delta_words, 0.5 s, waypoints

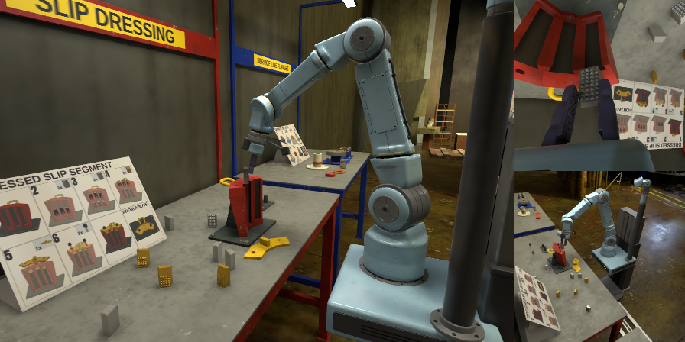R -19 207 960, -24 97 -1, 1 -1 -100, 25. Base. Camera 440, 0 22 98, 100 0 0

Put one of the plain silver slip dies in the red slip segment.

R right 1 down 113 near 2 tipleft 27 close 25 B500500500
